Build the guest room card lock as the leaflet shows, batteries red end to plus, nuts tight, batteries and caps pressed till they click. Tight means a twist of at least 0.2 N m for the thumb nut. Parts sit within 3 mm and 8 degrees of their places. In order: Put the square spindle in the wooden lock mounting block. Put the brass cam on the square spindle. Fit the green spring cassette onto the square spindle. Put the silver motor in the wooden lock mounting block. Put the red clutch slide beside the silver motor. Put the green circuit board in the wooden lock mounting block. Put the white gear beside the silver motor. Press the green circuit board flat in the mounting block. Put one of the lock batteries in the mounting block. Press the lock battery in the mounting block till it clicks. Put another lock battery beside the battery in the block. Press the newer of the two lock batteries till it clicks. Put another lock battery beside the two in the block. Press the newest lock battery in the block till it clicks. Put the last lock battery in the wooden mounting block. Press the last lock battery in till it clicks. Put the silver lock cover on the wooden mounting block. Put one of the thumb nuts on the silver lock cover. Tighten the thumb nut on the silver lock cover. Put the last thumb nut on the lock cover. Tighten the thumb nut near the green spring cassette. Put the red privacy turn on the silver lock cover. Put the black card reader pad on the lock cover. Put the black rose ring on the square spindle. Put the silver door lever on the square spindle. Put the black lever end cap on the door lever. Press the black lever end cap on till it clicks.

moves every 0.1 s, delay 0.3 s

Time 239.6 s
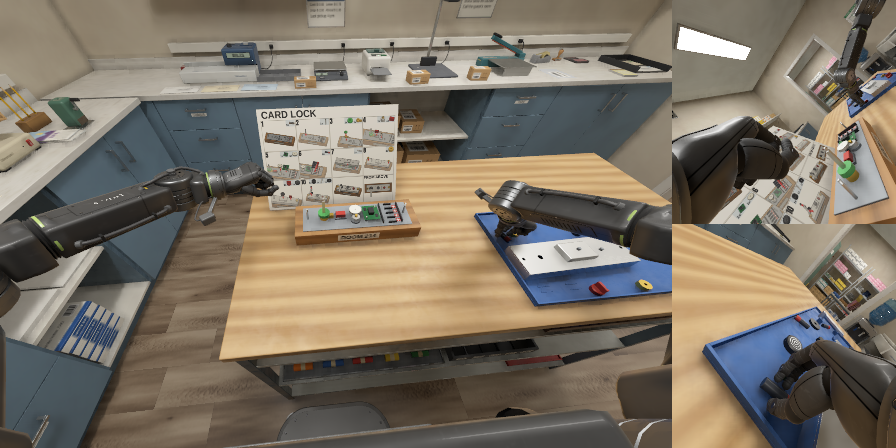C549 R622633357505600502594495534019t513523605i520556606m505555605r492534556l482533550e615557282 L462597362559573534433568470000t529446585i517465554m504466554r492468549l481468546e388563277 E495548

R501501499m501503501
Rm501504501
hold
Rm500503501
hold
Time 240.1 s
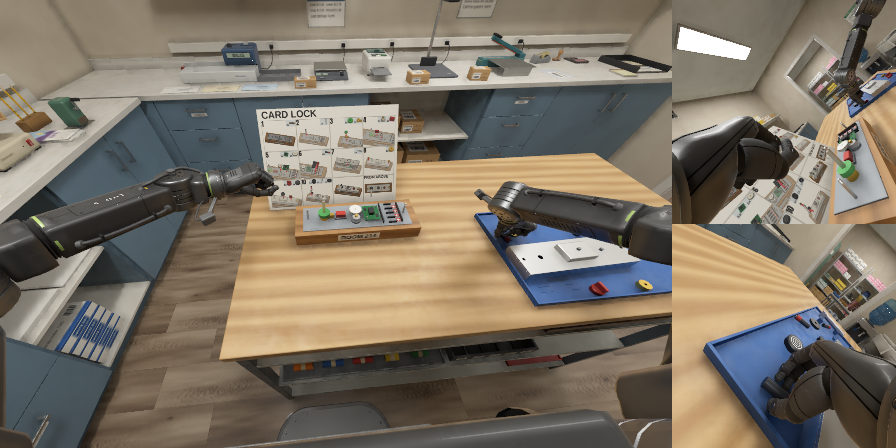C549 R622634357505600502594494534019t513523605i520556605m505554605r492534556l482533550e615557282 L462597362559573534433568470000t529446585i517465554m504466554r492468549l481468546e388563277 E495548

hold
hold
hold
Rt500504500i500499501m500497500
Rt500506500i500496501m500495500
